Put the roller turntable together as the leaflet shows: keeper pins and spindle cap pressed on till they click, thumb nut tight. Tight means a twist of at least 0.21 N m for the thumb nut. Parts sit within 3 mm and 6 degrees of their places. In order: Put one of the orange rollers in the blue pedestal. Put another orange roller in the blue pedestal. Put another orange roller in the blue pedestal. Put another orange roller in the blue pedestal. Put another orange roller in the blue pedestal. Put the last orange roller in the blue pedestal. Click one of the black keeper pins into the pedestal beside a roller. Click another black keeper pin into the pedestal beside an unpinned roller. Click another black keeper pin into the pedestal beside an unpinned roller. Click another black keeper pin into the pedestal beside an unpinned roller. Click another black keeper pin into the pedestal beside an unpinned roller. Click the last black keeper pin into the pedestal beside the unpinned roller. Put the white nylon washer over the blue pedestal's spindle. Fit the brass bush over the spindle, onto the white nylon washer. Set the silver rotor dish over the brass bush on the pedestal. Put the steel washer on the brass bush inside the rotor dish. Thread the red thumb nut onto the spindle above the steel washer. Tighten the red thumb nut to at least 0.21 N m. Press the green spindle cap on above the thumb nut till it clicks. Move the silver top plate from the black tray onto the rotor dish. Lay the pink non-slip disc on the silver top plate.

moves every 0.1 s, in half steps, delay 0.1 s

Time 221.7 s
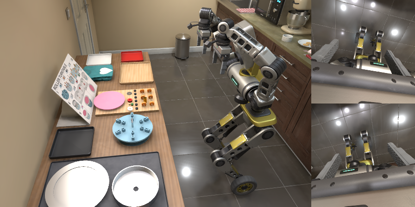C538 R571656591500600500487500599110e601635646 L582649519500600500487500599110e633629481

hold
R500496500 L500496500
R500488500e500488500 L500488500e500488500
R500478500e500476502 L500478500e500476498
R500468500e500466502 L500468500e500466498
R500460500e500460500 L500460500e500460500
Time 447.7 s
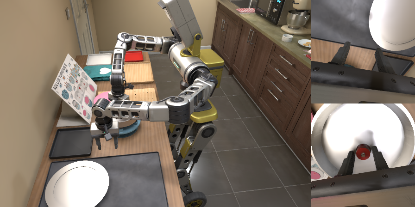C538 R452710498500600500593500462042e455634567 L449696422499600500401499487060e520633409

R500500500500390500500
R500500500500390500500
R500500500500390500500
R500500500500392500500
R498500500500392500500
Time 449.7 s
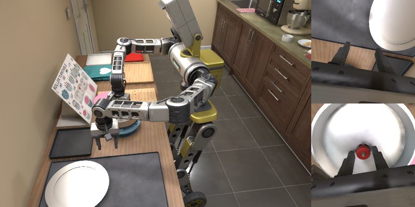C538 R452710498500600500403500525038e454641569 L449696422499600500401499487060e520633409

hold
R500500500500500500495
hold
R500500500500500500495
hold
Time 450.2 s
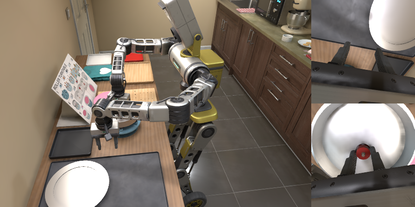C538 R452710498500600500403500525031e454641569 L449696422499600499401499487060e520633409

R502500500500500500495
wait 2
R500500500500542500500
R500500500500586500500
R500500500500602500500
R500500500500602500500e501490496
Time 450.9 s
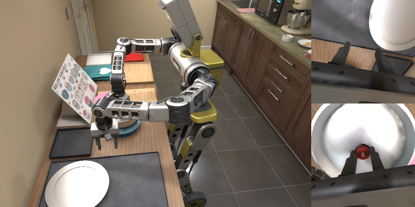C538 R452710498500600500416500554031e454641569 L449696422499600500401499487060e520633409

R500500500500602500500
R500500500500602500500
R500500502500602500500
R500498502500602500500
R498498502500602500500
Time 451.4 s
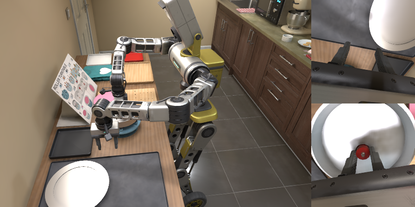C538 R452710498500600500496500600031e454639568 L449696422499600500401499487060e520633409

R498498502500602500500e503486496
R500498502500602500500
R500498502500604500500
R500498502500604500500
R500498502500602500500
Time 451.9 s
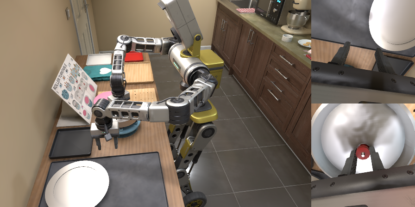C538 R452710497500600500579500561031e454637568 L449696421499600500401499487060e520633409

R500498502500602500500
R500498502500602500500
R500498502500602500500e503484496
R500498502500602500500
R502498502500602500500
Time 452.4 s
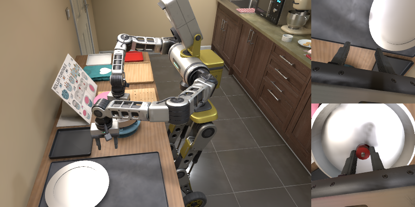C538 R452710497500600500592500461031e455634566 L449696422499600500401499487060e520633409

R502498502500602500500
R502498500500602500500
R502498500500604500500
R502498500500604500500e505482493
R502498500500602500500
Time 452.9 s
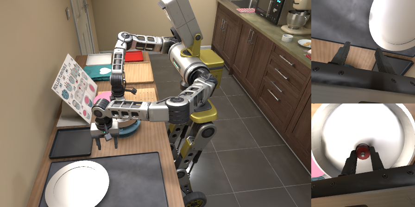C538 R451710498500600500530500405031e455632566 L449696422499600500401499488060e520633409

R502498500500602500500
R502498498500602500500
R502498498500602500500
R500498498500602500500
R500498498500602500500
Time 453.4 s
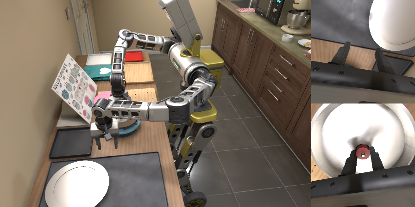C538 R452710498500600500432500427031e457627564 L449696422499600499401499488060e520633409

R500498498500594500500e508478491
R500498498500560500500
hold
hold
R500498498500500500500
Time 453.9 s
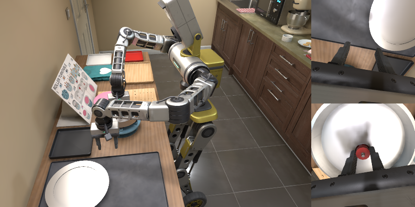C538 R452710498500600500404500474031e458624562 L449696422499600499401499487060e520633409

hold
hold
R500498498500498500515
R500500498500498500511
hold
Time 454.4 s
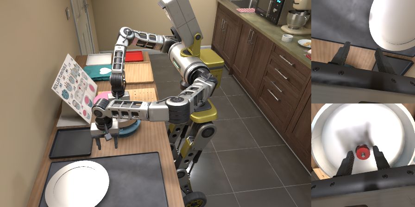C538 R452710497500600500404500474042e458624562 L449696422499600500401499487060e520633409

R500502502
hold
hold
R500500500500492500500
R500500502500454500500
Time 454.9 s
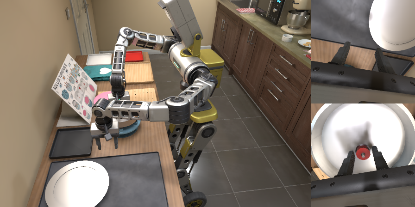C538 R452710498500600500404500473042e458624562 L449696422499600500401499487060e520633409

R500500502500414500500
R500500500500396500500
R500500498500392500500
R500500498500390500500
R500500500500390500500
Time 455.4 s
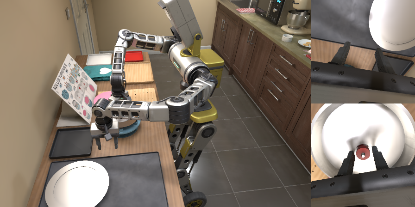C538 R452710498500600500456500410042e457628564 L449696422499600500401499487060e520633409

R500500500500390500500
R502500500500390500500
R500500500500390500500
R500500500500392500500
R500500500500392500500
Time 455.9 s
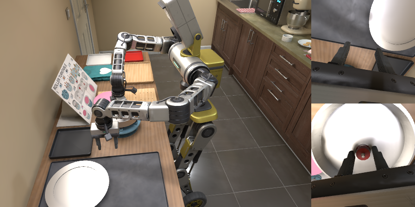C538 R452710498500600500562500422042e455633566 L449696422499600500401499487060e520633409

R500500500500390500500e500506502
R500500500500390500500
R500500500500390500500
R500500500500390500500
R500500500500390500500
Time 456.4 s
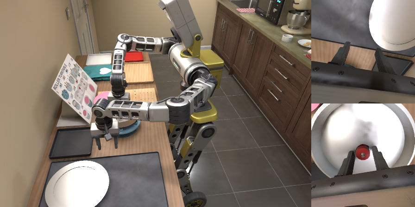C538 R452710498500600500599500513042e455636567 L449696422499600499401499487060e520633409

R500500500500392500500
R500500500500392500500
R500498500500390500500e500500500
R500500500500390500500
R500500498500390500500
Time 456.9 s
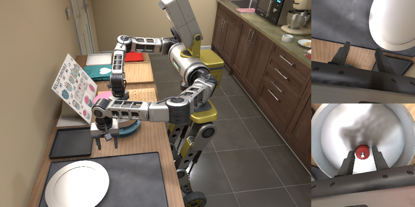C538 R452710498500600500540500592042e454638568 L449696422499600500401499487060e520633409

R500500500502392500500
R500500500500392500500
R500500500500390498500
R500500500500390500500
R500500500500390500500
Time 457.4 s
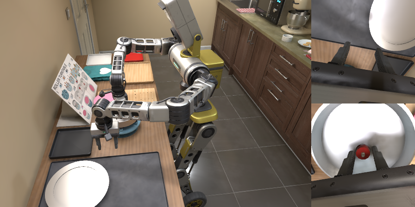C538 R452710497500600500442500582042e454641568 L449696422499600499401499487060e520633409

R500500500500390500500e500500500
R500500500500398500500
R500500500500436500500
hold
hold
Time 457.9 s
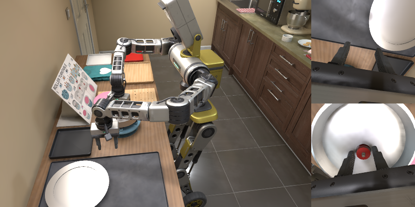C538 R452710498500600500403500526042e454641568 L449696422499600499401499487060e520633409

R500500500500500500496
hold
hold
R500500500500500500495
hold
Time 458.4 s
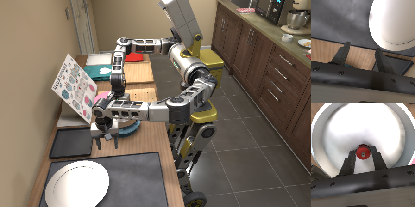C538 R452710498500600500403500525032e454641568 L449696422499600500401499487060e520633409

R500500500500500500495
hold
R502500500500500500495
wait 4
R500502500
hold
hold
hold
R500502500500540500500
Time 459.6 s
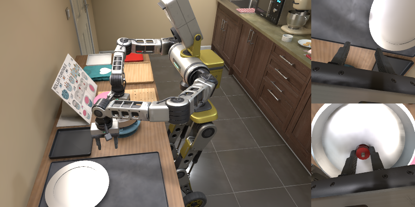C538 R452710498500600500403500525031e454641568 L449696422499600499401499487060e520633409

R500502500500580500500
R500502500500596500500
R500502500500596500500
R500502500500596500500
R500502500500596500500e501490496
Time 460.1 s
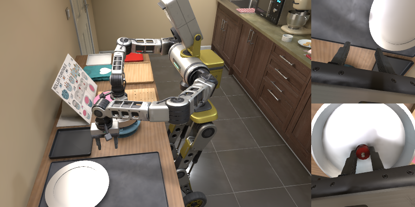C538 R452710498500600500446500584031e454641568 L449696422499600499401499487060e520633409

R500502500500596500500
R500502500500596500500
R500500500500596500500
R500500500500596500500
R500500500500596500500
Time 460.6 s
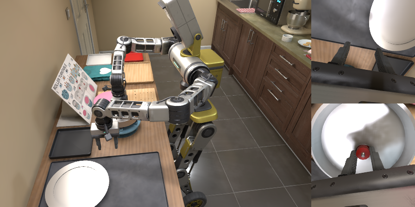C538 R452710498500600500532500595031e454639568 L449696422499600500401499487060e520633409

R500500500500594500500e503488496
R500500500500594500500
R500500500500596500500
R500500500500596500500
R500502500500590500500
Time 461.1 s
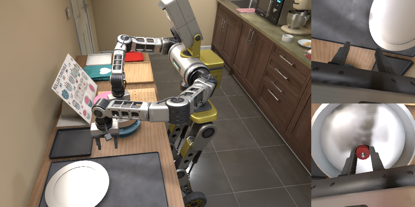C538 R452710497500600500597500525031e455637567 L449696422499600499401499487060e520633409

R500502500500556500500
R500502500500520500500
hold
hold
R502502500500540500500
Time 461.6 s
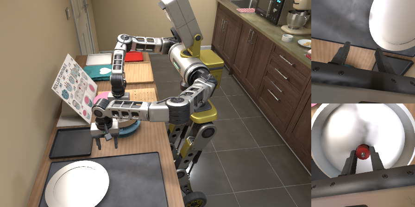C538 R452710497500600500600500500031e455636567 L449696422499600499401499487060e520633409

R502502500500580500500
R500500500500594500500
R500500500500594500500e503486494
R500502500500596500500
R502502500500596500500
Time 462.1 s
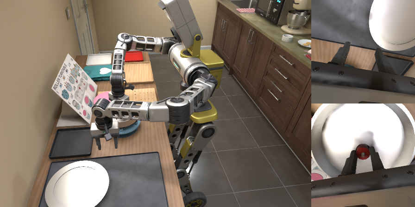C538 R452710498500600500568500426031e455633566 L449696422499600499401499487060e520633409

R502502500500596500500
R502502500500596500500
R502502500500596500500
R502502500500596500500e505484493
R502500500500594500500
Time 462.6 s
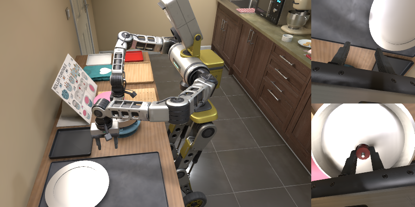C538 R452710498500600500493500400031e456631565 L449696422499600499401499487060e520633409

R502500500500594500500
R502500500500596500500
R502500500500596500500
R502500500500596500500
R502500500500590500500
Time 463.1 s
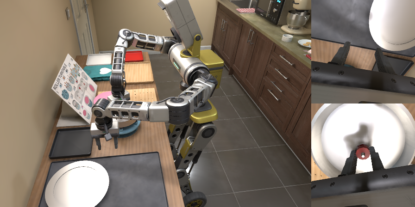C538 R452710498500600500413500451031e457627563 L449696422499600500401499487060e520633409

R502500500500556500500
hold
R502500500500502500500
hold
R502500500500500500515
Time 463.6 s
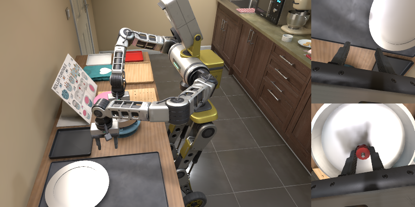C538 R452710498500600500403500474031e458626563 L449696422499600500401499487060e520633409

R500500500500500500511
hold
hold
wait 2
R500500500500492500500
R500500500500454500500
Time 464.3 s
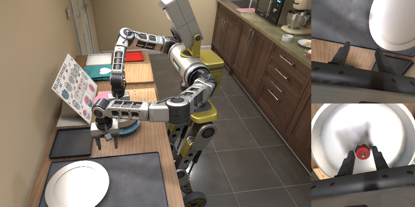C538 R452710498500600500403500474042e458626563 L449696422499600500401499487060e520633409

R500500500500412500500
R500500500500394500500
R500500500500392500500
R500500500500390500500e495510505
R500500500500390500500
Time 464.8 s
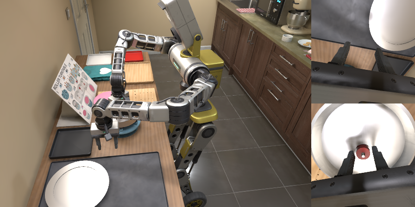C538 R452710498500600500456500410042e456630565 L449696422499600500401499487060e520633409

R500500500500390500500
R500502500500390500500
R500500500500392500500
R500500500500392500500
R500500500500390500500
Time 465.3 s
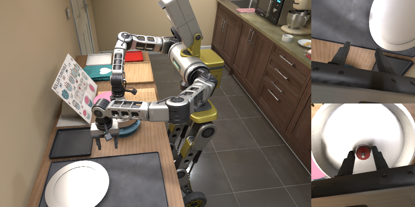C538 R452710498500600500554500416042e455634566 L449696422499600500401499487060e520633409

R500500502500390500500
R500500502500390500500
R500500500500390500500e500506502
R500502498500392500500
R500500498500392500500
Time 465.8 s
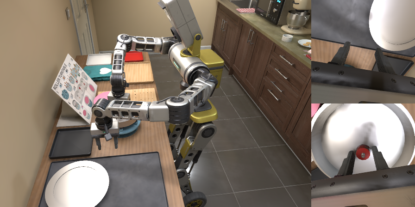C538 R452710498500600500600500493042e455636567 L449696422499600499401499487060e520633409

R500500500500390500500
R500500500500390498500
R500500500500390498500
R500500500500390500500e500500500
R500500500500390500500
